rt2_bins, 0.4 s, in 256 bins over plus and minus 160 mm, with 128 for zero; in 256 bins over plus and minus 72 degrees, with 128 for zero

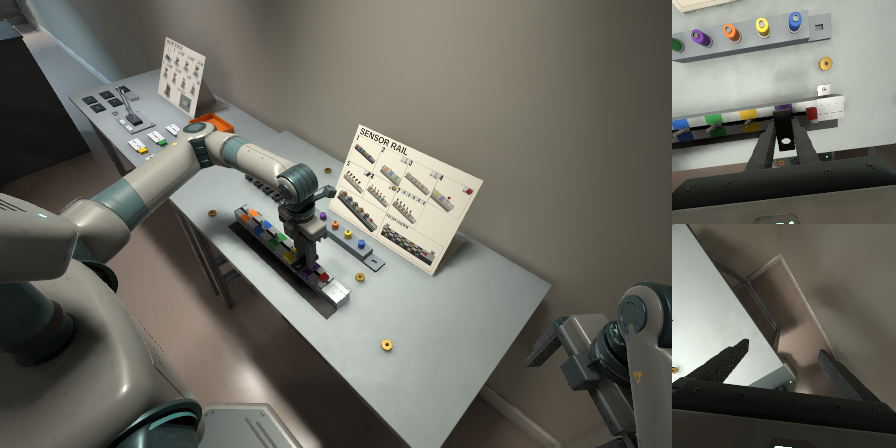R 525 -499 244, 0 0 -100, -65 -76 0, 128. L 517 89 91, 0 0 -100, 0 -100 0, 29. Base. Camera 174 -387 814, 48 51 -71, 71 -70 -1

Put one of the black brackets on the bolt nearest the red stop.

0 128 128 128 128 128 128 0 127 128 120 128 128 128 217 128 128 128
